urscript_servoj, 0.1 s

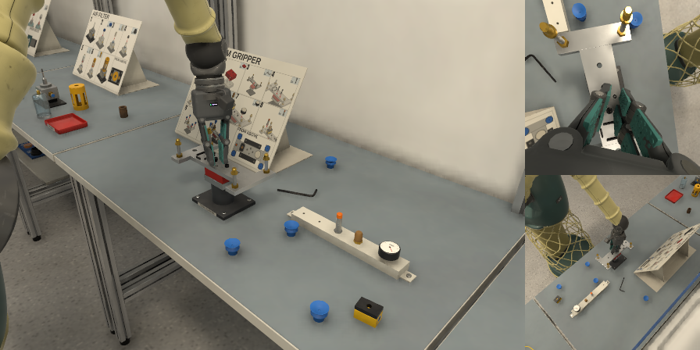R joints 141 -11 8 108 -4 -42 151, 668 -105 129, -14 -14 -98, -71 70 0, 16. Torso joints 643. Camera -61 -647 576, 76 44 -48, 50 -87 -1
servoj([2.4609, -0.1999, 0.1414, 1.8821, -0.0659, -0.7326, 2.6291])
rq_move(218)
set_torso([0.643])

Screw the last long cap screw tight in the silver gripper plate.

servoj([2.4648, -0.1850, 0.1641, 1.8929, -0.1569, -0.7065, 2.4968])
rq_move(202)
